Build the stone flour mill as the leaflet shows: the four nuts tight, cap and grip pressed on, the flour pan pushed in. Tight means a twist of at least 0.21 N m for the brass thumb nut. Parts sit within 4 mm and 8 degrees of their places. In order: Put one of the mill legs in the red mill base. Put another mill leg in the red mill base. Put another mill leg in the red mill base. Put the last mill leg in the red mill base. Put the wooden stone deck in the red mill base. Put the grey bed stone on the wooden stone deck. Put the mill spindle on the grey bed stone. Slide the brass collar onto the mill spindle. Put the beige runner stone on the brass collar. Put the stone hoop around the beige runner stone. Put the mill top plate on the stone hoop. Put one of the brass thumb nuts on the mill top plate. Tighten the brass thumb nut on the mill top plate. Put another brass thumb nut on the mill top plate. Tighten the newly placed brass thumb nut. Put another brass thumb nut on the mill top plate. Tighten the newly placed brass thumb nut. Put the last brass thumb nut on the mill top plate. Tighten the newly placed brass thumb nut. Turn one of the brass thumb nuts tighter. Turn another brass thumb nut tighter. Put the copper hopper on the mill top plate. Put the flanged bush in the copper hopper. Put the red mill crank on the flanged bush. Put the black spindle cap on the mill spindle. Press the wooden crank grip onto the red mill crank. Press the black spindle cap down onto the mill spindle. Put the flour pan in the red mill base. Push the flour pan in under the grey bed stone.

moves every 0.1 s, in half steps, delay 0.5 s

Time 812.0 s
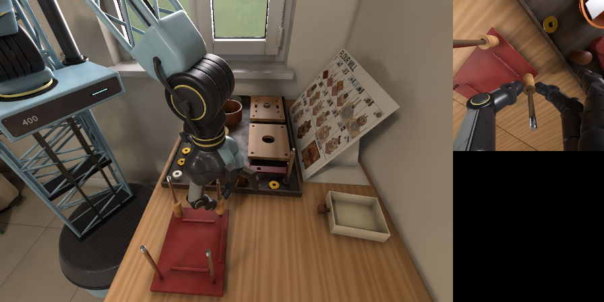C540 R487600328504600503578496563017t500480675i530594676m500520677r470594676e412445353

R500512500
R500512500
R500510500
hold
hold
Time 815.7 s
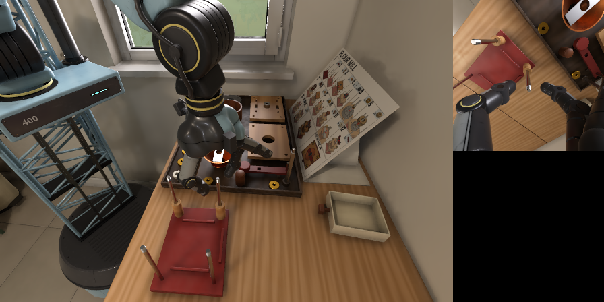C540 R488580328504600502577495563044t500465676i530625657m500532678r470625657e403436358

R483506571500470500500
R484506572501470502500
R487506573500470500500
R487508570500470500500
R487508570500472500500
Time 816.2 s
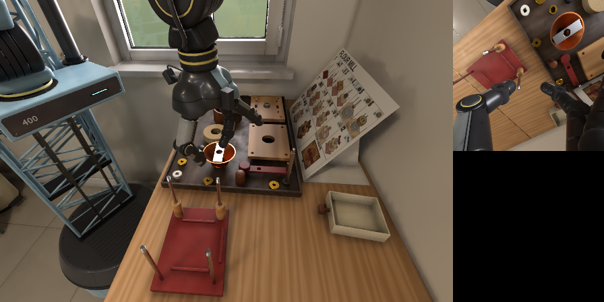C540 R485570339504600503566496575044t500465676i530625657m500532678r470625657e396430365

R486506568498472501500
R487506570498470501500
R486506571500470500500
R486506571501470502500
R486504571500470500500
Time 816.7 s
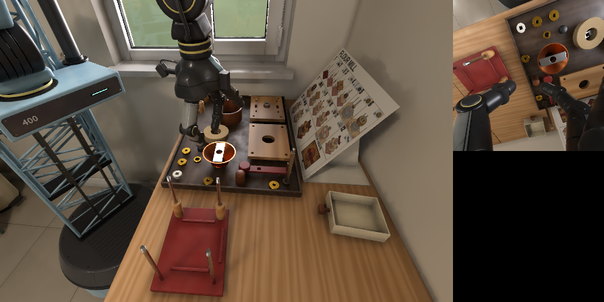C540 R481572358503600503544496590044t500465676i530625657m500532678r470625657e393427371

R488506574500470500500
R489508576500472500500
R488510574500472500500
R487510573500470500500
R486510571500470500500
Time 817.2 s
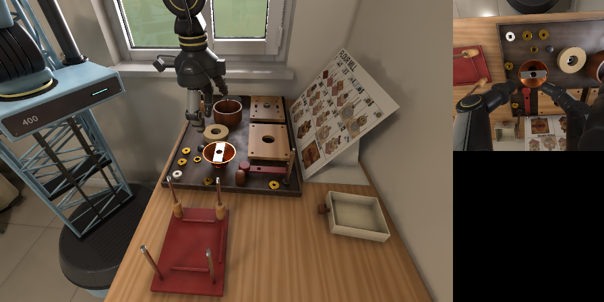C540 R478573375502600502518498598044t500465676i530625657m500532678r470625657e393425376

R484510569500470500500
R486510571500472500500
R486508571500470500500
R486508571500470500500
R486510571500470500500
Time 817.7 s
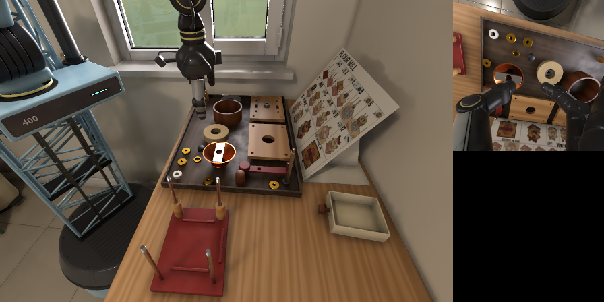C540 R475575395501600502492499600044t500465676i530625657m500532678r470625657e394424380

R487508573500470500500
R487508573500472500500
R486508571500472500500e517504525
R486508571500470500500e519506526
R488504571500470500500
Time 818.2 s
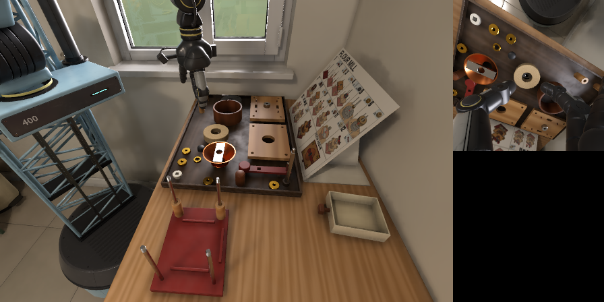C540 R471578413501600501466499594044t500465676i530625657m500532678r470625657e396424385

R488504571500470500500
R485514574500472500500
R485528577500476500500
R489546569500484500500
R493560558500492500500
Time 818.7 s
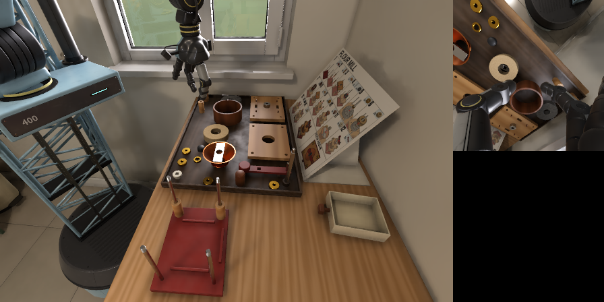C540 R468580431501600500442500582044t500465676i530625657m500532678r470625657e400426391

R495564545501496502500
R496560537
R497542525
R498524517
R501508507
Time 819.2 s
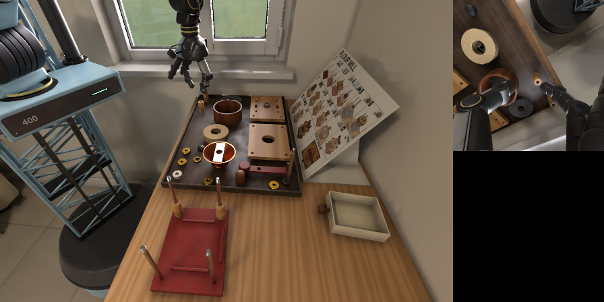C540 R465586450500600500426501567044t500465676i530625657m500532678r470625657e409430398

hold
hold
hold
R500504500
R503510500
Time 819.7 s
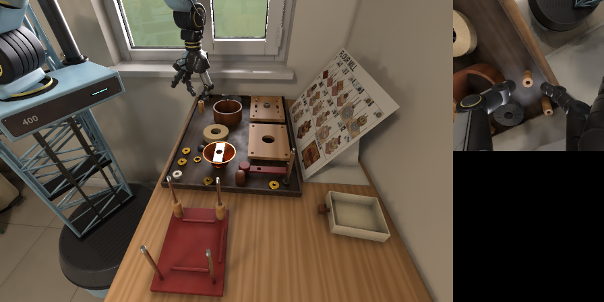C540 R464599459499600500425500566044t500465676i530625657m500532678r470625657e420437405

R503518503
R503524503
R501526502
R502526499
R502520499
R502512499
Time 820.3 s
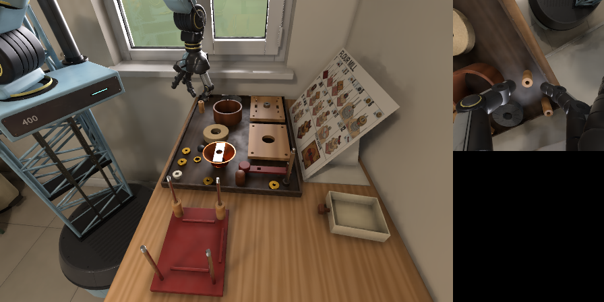C540 R464600459500600500424500566044t500465676i530625657m500532678r470625657e421438405

hold
R499502498
hold
hold
hold
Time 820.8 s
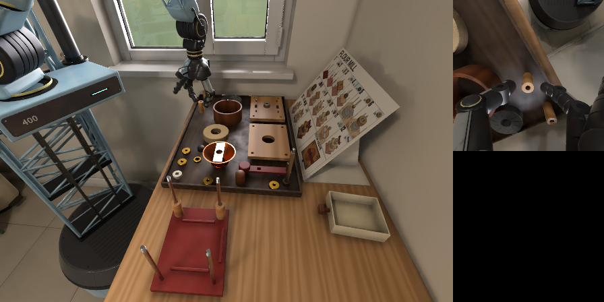C540 R465606459499600500425499566044t500465676i530625657m500532678r470625657e425441407

Rt500503500m500497500
Rt500504500m500495500
Rt500504500
Rt500504500m500495500
Rt500504500m500496500
Rt500504500m500496500
Rt500504500m500496500
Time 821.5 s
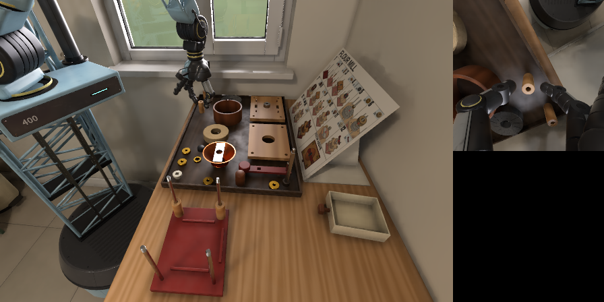C540 R465607459500600500425500566042t500466676i530625657m500531678r470625657e426442408

Rt500504500m500496500
Rt500504500m500496500
Rt500504500m500496500
Rt500504500m500496500
Rt500504500m500495500
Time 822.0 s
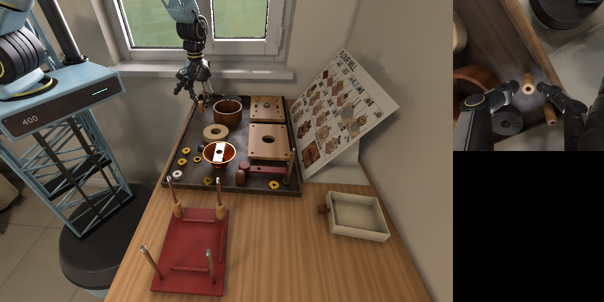C540 R465607459500600500425500566030t500472675i530625657m500525678r470625657e426442408

Rt500501500i500499501m500496499
Rt500505498i500496503m500490496r500494505
Rt500509496i500493506m500484493r500493506
Rt500511496i500493506m500484493r500493506
Rt500511496i500492506m500483494r500492506
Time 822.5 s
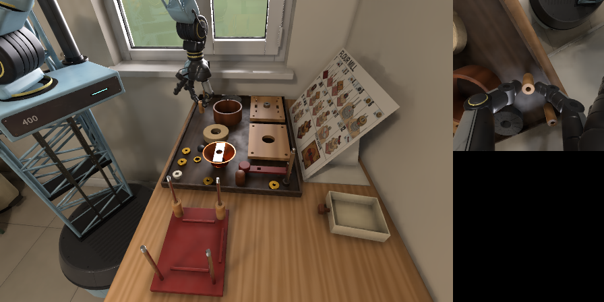C540 R465607459500600500425500566021t500476676i530625657m500520678r470625657e426442408

Ri500492506r500492506
Ri500492506m500484494r500492506
Ri500492505r500492505
Ri500492505r500492505
Ri500493504r500492505
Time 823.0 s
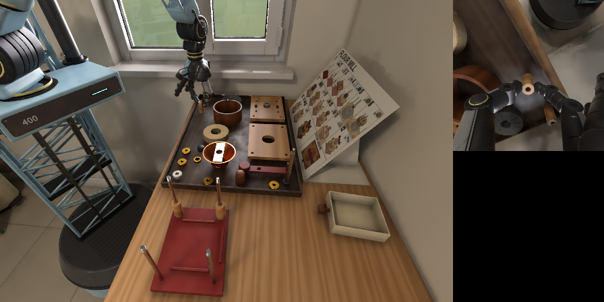C540 R465607459500600500425500566017t500477675i530618662m500518677r470618663e426442408

Ri500493504r500492504
hold
Ri500495503r500496502
Ri500496502r500495502
hold
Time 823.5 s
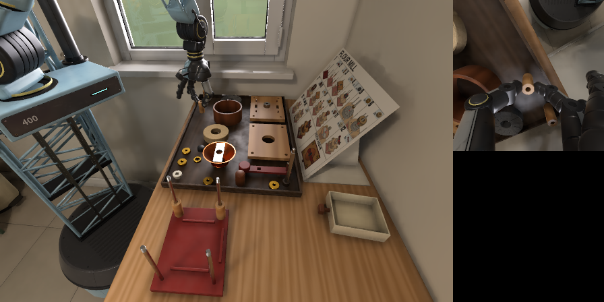C540 R465607459500600500425500566017t500478675i530606671m500518678r470606671e426442408

hold
R502492499
R502480499i500498500
R500460500
R500442500
R499426493500502500500i500499501
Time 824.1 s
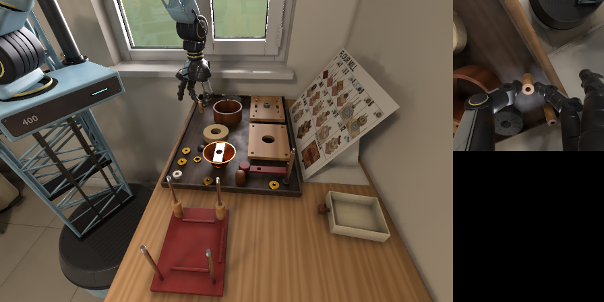C540 R465607459500600500425500566017t500478675i530598675m500518678r470595676e426442408

R500418482500506500500
R502426462500512500500
R507442442500518500500
R509462426500522500500
R507476417498524501500
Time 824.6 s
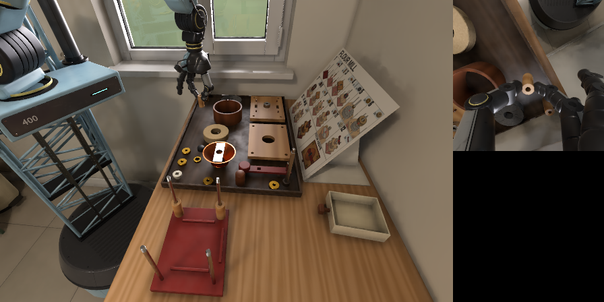C540 R465598459500600500424500566017t500478675i530595676m500518678r470595676e421438405

R507480414498526501500
R511478412500526500500
R512478410500526500500
R512480410500526500500
R514478416498526501500
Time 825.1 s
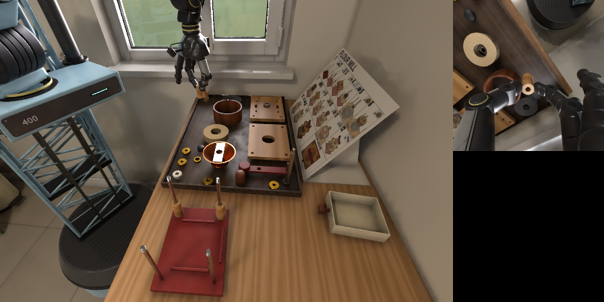C540 R466582446501600500434500576017t500478675i530595677m500518678r470595676e407428397

R516476418498526501500
R514476416500524500500
R510480414500524500500
R509480413498526501500
R509480413498526501500
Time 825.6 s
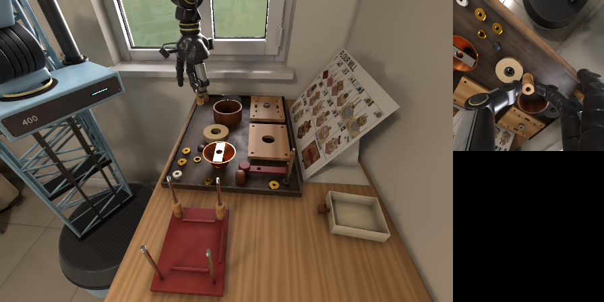C540 R469577423501600500454500589017t500478675i530595677m500518678r470595676e398424389

R510478414499526498500
R512478413499526498500
R513478415498526501500
R515480413498524501500
R512482413500524500500
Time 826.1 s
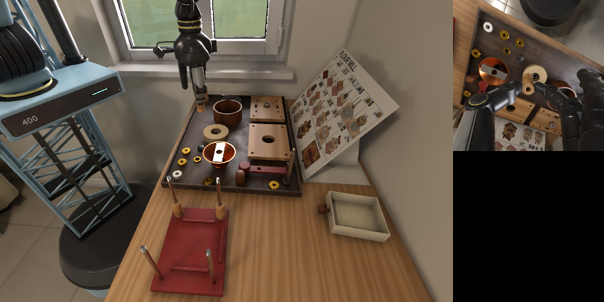C540 R472571402500600500475500597017t500478675i530595677m500518678r470595676e391422384

R507484414499524498500
R509484416500524500500
R513484417500524500500
R510486414500524500500
R505488414497522500500
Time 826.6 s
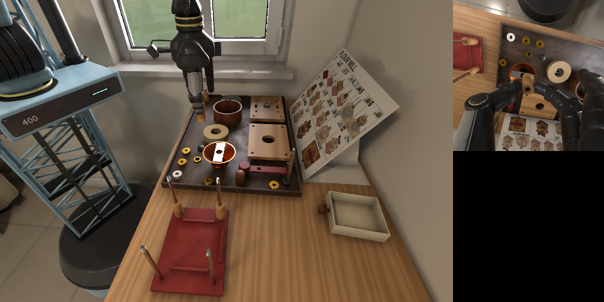C540 R475566379500600500497500600017t500478675i530595677m500518678r470595676e387422379

R505492414497522500500
R506494412500520500500
R508498408500520500500
R508500406500520500500
R511504406500518500500
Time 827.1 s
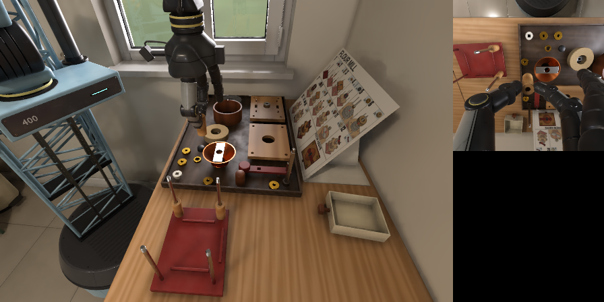C540 R478562358500600501519499598017t500478675i530595677m500518678r470595676e387423373

R510508404500518500500e521522465
R511508406499518498500
R512504413499518498500
R510504417499518498500
R510508414500518500500
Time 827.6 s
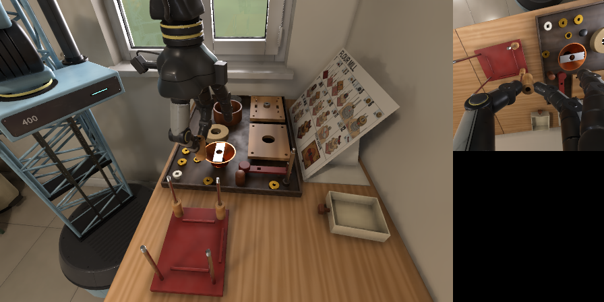C540 R479561334500600501536499593017t500478675i530595677m500518678r470595676e389426365

R509512413500518500500
R510514414499514498500
R509516423499510498500
R507518432499506498500
R506518454
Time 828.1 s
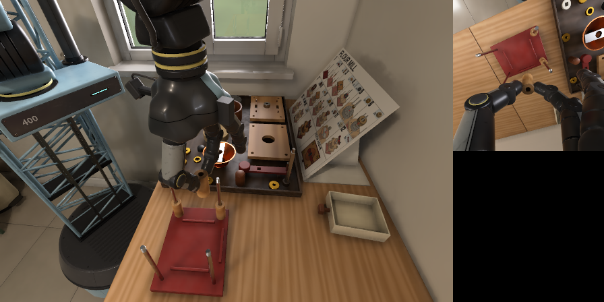C540 R482563311501600501551499586017t500478675i530595677m500518678r470595676e394432356

R503512472
R501504489
hold
hold
hold
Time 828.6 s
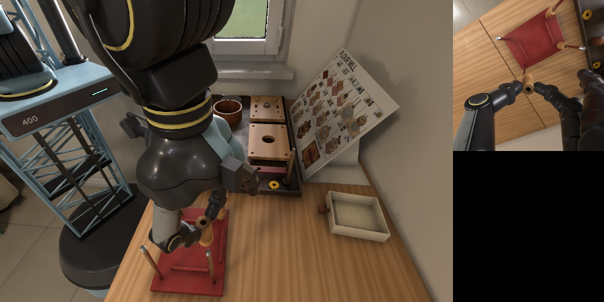C540 R485567291501600501559498581017t500478675i530595677m500518678r470595676e398440345

hold
R500500503
hold
R500502503
R498506501
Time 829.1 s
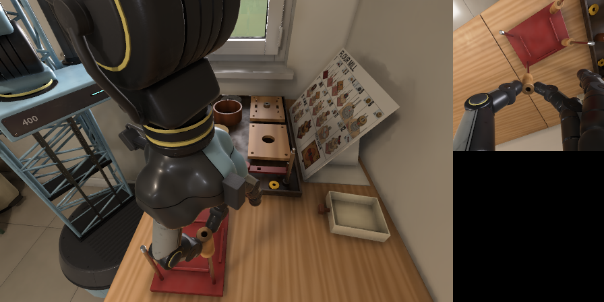C540 R485568289501600501559499581017t500478675i530595677m500518678r470595676e399442343

R500508500
R500508500
R500508500
R500508500
R500508500
R500508500
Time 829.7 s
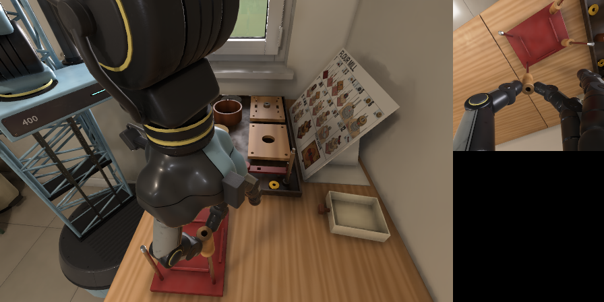C540 R485569290501600501559499581017t500478675i530595677m500518678r470595676e399442343

R497510500
R497512500
R498512501
R500512500
R500512500
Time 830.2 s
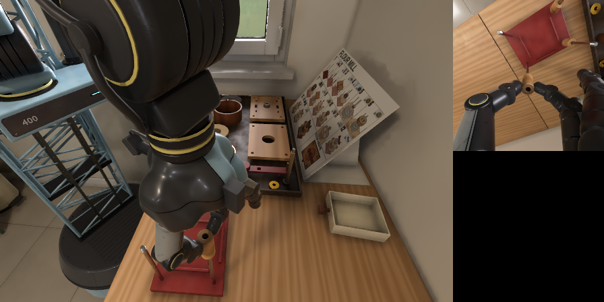C540 R485571289501600501559499581017t500478675i530595677m500518678r470595676e400443342

R499512498
R500510500
R500510500
R500512500
R499512498
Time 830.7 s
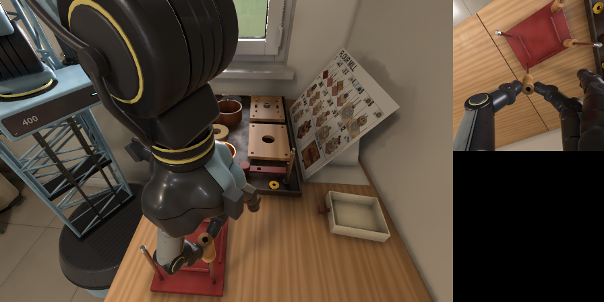C540 R485573290501600501559499581017t500478675i530595677m500518678r470595676e401444342

R498510501
R498510501
R500512500
R500516500
R500516500
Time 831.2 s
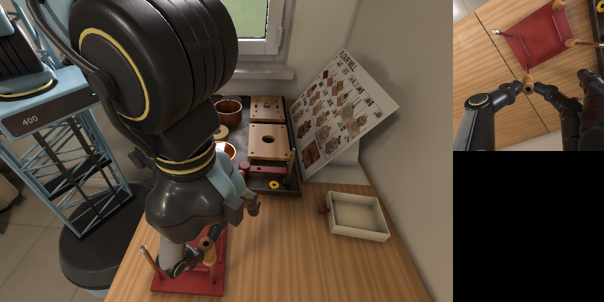C540 R485577289501600501559499581017t500478675i530595677m500518678r470595676e402445341

R498512501
R498510501
R500512503
R500514503
R498512501
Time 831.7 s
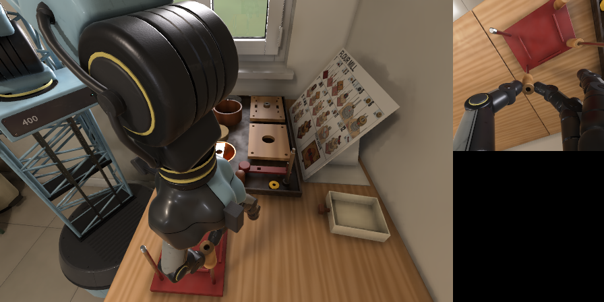C540 R485580289501600501559499581017t500478675i530595677m500518678r470595676e403446340

R498512501
R498512501
R500514500
R500512500
R497510500
